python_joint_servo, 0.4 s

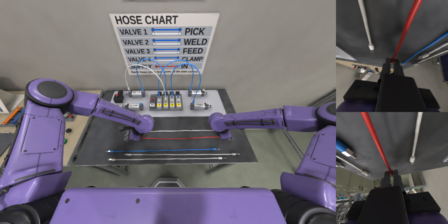R joints 109 49 35 117 -80 -102 15, 398 -370 45, -3 -61 -79, 100 -6 0, 13. L joints 105 23 40 112 -61 -104 31, 387 247 46, -5 66 -75, -100 -8 0, 13. Torso joints 826. Base. Head 0 54. Camera 125 -1 682, 58 0 -81, 0 -100 0
right.servo_j([1.899, 0.858, 0.613, 2.040, -1.390, -1.778, 0.266])
right.gripper.move(0.013)
left.servo_j([1.835, 0.393, 0.705, 1.949, -1.057, -1.813, 0.547])
left.gripper.move(0.013)
torso.move(0.826)
base.move(0.000, 0.000, 0.000)
head.move(0.001, 0.949)

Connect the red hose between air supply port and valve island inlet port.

right.servo_j([2.037, 0.998, 0.780, 2.063, -1.135, -1.704, 0.158])
right.gripper.move(0.000)
left.servo_j([2.027, 0.747, 0.751, 2.034, -1.013, -1.809, 0.369])
left.gripper.move(0.000)
torso.move(0.829)
head.move(-0.001, 0.948)
